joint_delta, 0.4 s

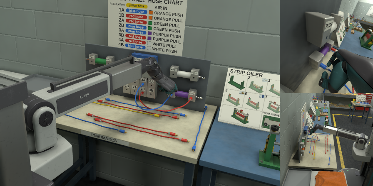R joints 9 93 188 -23 -61 78, 825 -174 106, 36 19 -91, 28 -95 -9, 3, tips 19 31 104, 18 65 104, 7 33 70, -8 29 64, -17 31 55. Torso joints 574. Base. Camera -561 -793 719, 80 46 -38, 51 -86 4

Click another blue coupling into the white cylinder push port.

R469533453610520305501t500500499i500500501m500502513r499502513l500500514 B500500500
